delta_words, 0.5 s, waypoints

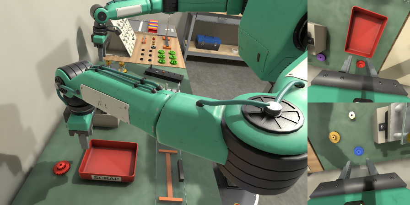R -229 418 885, -1 100 0, -2 0 -100, 46. L -156 433 350, -2 100 0, 7 0 -100, 42. Base. Camera 552, 6 62 78, 99 -10 0

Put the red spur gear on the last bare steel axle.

R up 1 L left 66 down 42 near 33 cw 4 tipright 1 open 3 B500500500
